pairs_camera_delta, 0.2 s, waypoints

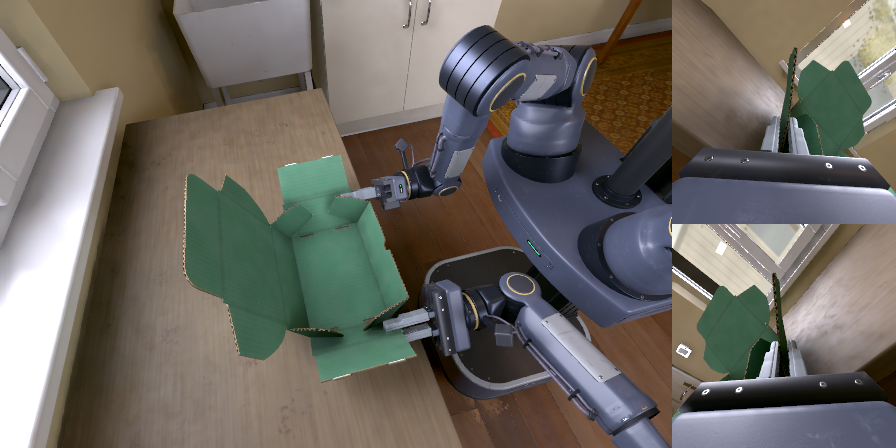R 22 -57 743, -97 22 -10, -14 -15 98, 12. L 94 178 567, -97 22 -11, -21 -97 -14, 12. Base. Camera 612, -5 -59 -81

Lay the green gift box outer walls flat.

R: position x=+0 y=+0 z=+0 grip=-4 | L: position x=+0 y=+1 z=+0 rotation rx=-0.2 ry=+0.1 rz=-0.1 grip=-4 | base forward=+0 left=+0 turn_left=+0.0
